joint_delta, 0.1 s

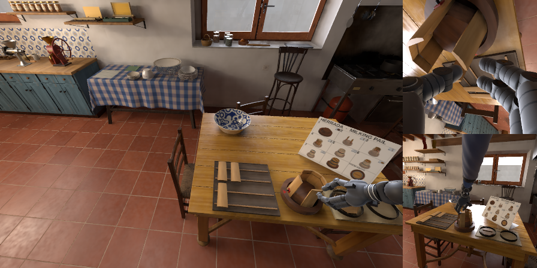R joints 86 72 -111 112 -35 -2 -44, 711 -378 1011, 34 42 -84, -93 27 -24, 22, tips 0 -22 176, 15 23 178, -15 22 177. Torso joints 912. Base. Camera 134 19 1736, 70 27 -66, 35 -94 -1

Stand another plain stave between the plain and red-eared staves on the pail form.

R542431495462364517480488t500508498i500494499m500494499 B500500500
